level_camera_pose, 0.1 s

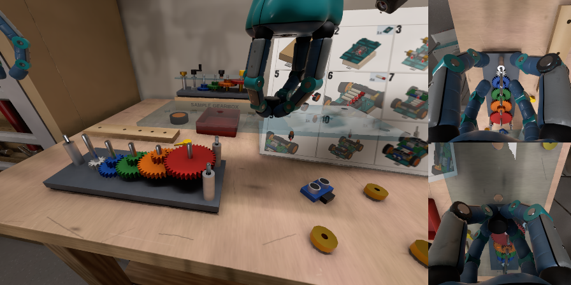R 75 62 192, 1 100 -1, -81 0 -58, 11, tips 0 -12 121, 10 0 121, 0 13 121, -15 0 122. L -314 26 232, 0 100 0, -58 0 82, 36, tips 0 25 123, 24 0 123, 0 -25 123, -25 0 123. Base. Head -5 31. Camera 198, 0 52 86, 100 0 0
R519516298501600499419500442011t500500500i500500500m500500500r500500500 L422506308500600500442500582036t500500500i500500500m500500500r500500500 B500500500 E500500

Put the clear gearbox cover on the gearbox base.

R511515299500600500419500442000t500527479i469500474m501464468r538500467 E501500
